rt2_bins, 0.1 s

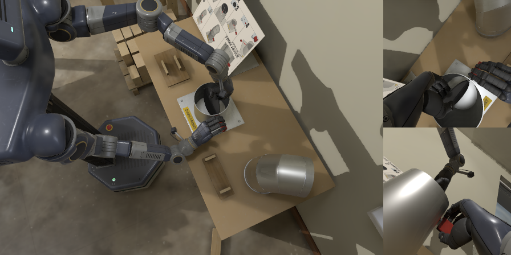R 588 -119 891, 91 30 -29, 24 21 95, 31, tips 15 23 124, 21 70 125, 4 68 125, -13 65 122, -27 66 109. L 586 -20 947, -46 -1 -89, -88 7 46, 22, tips 16 -31 124, 21 -71 124, 4 -66 125, -12 -64 121, -27 -67 109. Base. Camera 426 -457 1967, 3 30 -95, 98 -18 -2

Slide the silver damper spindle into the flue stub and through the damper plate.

0 128 128 128 128 128 128 213 128 128 128 128 128 128 128 128 128 128 128 128 128 128 128 128 128 128 128 128 128 180 128 128 128 128 129 128 128 128 128 128 127 128 128 128 128 128 128 128
